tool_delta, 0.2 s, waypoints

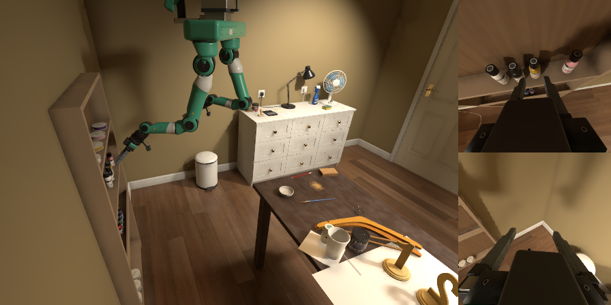R -305 584 1642, -80 54 24, 29 0 96, 80. L -598 661 1101, -68 71 -20, -28 0 96, 38. Base. Camera 1638, 1 48 88, 100 -2 0

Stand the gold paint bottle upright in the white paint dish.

R500500500 L513500510 B500500500
